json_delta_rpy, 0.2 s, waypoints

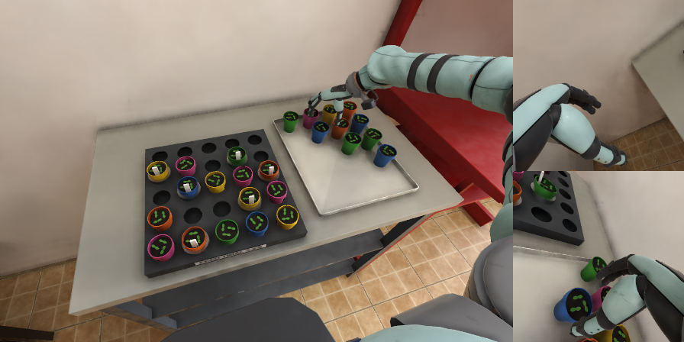R 570 -392 97, 0 1 -100, 73 68 0, 68, tips 12 -1 105, 18 79 106, 3 79 105. L 428 349 263, 0 0 -100, -97 -26 0, 68, tips 13 1 105, 18 -80 106, 3 -80 106. Base. Head -18 48. Camera 107 -25 552, 58 -20 -79, -31 -95 2

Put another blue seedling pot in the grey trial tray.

{"right": {"position": {"x": -0.3, "y": -1.9, "z": -20.7}, "rotation": {"roll": -0.3, "pitch": -0.1, "yaw": -0.1}, "grip": 0.85, "thumb": {"thumb_x": 0.0, "thumb_y": -0.1, "thumb_z": 0.0}, "index": {"index_x": 0.0, "index_y": 0.2, "index_z": 0.0}, "middle": {"middle_x": 0.1, "middle_y": -0.3, "middle_z": -0.2}}, "left": {"position": {"x": 0.0, "y": 0.3, "z": -0.1}, "thumb": {"thumb_x": 0.1, "thumb_y": 0.0, "thumb_z": 0.0}, "index": {"index_x": 0.0, "index_y": -0.2, "index_z": 0.0}, "middle": {"middle_x": 0.1, "middle_y": -0.2, "middle_z": 0.0}}, "base": {"forward": 0.1, "left": 0.2, "turn_left": 0.0}}
